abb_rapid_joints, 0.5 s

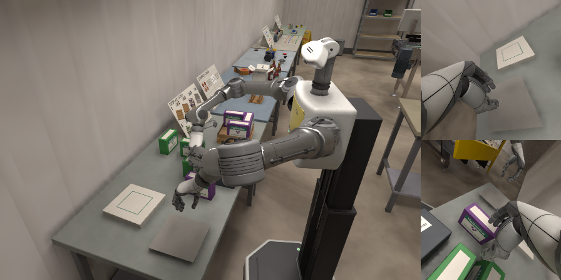R joints 58 56 -70 95 -77 49 132, 547 -116 160, -1 -1 -100, 8 100 -1, 69, tips 12 8 134, 25 93 136, 7 93 136, -11 94 131. L joints 91 69 -107 123 -136 54 -86, 545 237 191, 0 0 -100, -100 0 0, 27, tips 15 -29 135, 25 -72 135, 6 -72 135, -11 -73 131. Torso joints 832. Base. Camera 380 1048 986, 8 -85 -51, -100 -9 0
T_ROB_R: MoveAbsJ [57.8,56.1,-70.4,94.6,-76.5,48.9,132.0], vmax, fine, tool0;
T_ROB_R: g_MoveTo 68.7;
T_ROB_R: Set_thumb [11.6,8.1,134.0];
T_ROB_R: Set_index [24.9,93.0,135.7];
T_ROB_R: Set_middle [6.9,93.1,135.8];
T_ROB_R: Set_ring [-11.5,94.2,130.9];
T_ROB_L: MoveAbsJ [91.5,69.2,-107.0,122.5,-135.8,54.3,-86.0], vmax, fine, tool0;
T_ROB_L: g_MoveTo 26.9;
T_ROB_L: Set_thumb [15.0,-29.0,134.6];
T_ROB_L: Set_index [24.6,-72.3,135.0];
T_ROB_L: Set_middle [6.5,-71.9,135.3];
T_ROB_L: Set_ring [-10.9,-72.7,130.9];
Set_torso [831.6];
Set_base [0.0,0.0,0.0];

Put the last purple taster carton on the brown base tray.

T_ROB_R: MoveAbsJ [62.0,44.2,-72.2,84.0,-78.3,48.9,133.5], vmax, fine, tool0;
T_ROB_R: g_MoveTo 68.6;
T_ROB_R: Set_thumb [11.6,7.9,134.0];
T_ROB_R: Set_index [24.9,93.5,135.7];
T_ROB_R: Set_middle [6.9,93.6,135.7];
T_ROB_R: Set_ring [-11.4,94.7,131.4];
T_ROB_L: MoveAbsJ [91.5,69.2,-107.0,122.7,-135.8,54.3,-86.0], vmax, fine, tool0;
T_ROB_L: g_MoveTo 26.5;
T_ROB_L: Set_thumb [14.9,-29.1,134.6];
T_ROB_L: Set_index [24.6,-71.5,135.0];
T_ROB_L: Set_middle [6.7,-71.7,135.3];
T_ROB_L: Set_ring [-11.4,-72.0,130.9];
